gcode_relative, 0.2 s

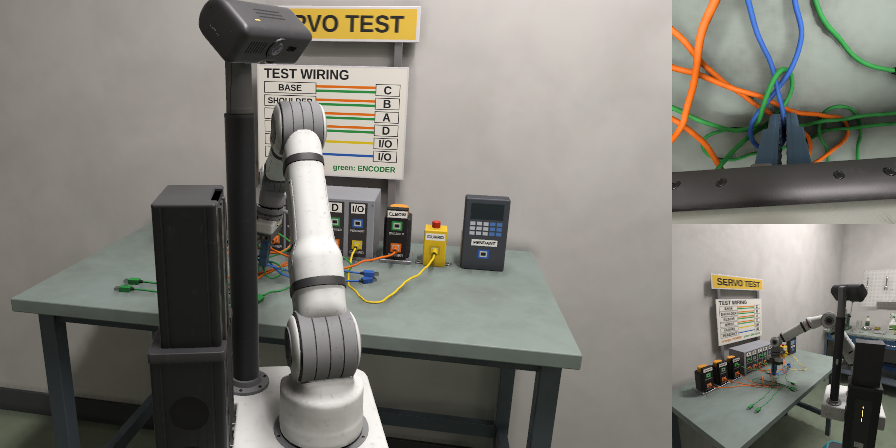R -48 563 55, -13 3 -99, -24 -97 0, 5. Base. Camera -16 -860 557, 11 96 -27, 99 -10 2

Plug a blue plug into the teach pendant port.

G91 G1 X-20.1 Y10.8 Z4.2 A0.0 B0.0 C0.0 S6.7
